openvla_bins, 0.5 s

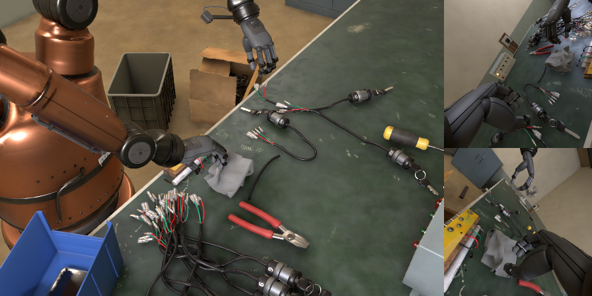R -30 37 959, 28 59 76, 82 -56 14, 24, tips 13 21 104, 17 58 105, 4 58 105, -10 58 102. L 85 -191 1081, 9 77 63, -53 -50 68, 24, tips 12 -21 104, 17 -58 105, 3 -57 105, -11 -58 103. Camera 755, -5 -72 -69

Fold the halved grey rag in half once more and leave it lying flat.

129 129 130 133 162 176 62 128 127 128 128 128 128 128 126 128 128 128 128 128 128 128 128 128 128 78 128 128 128 128 128 128 128 128 128 128 128 128
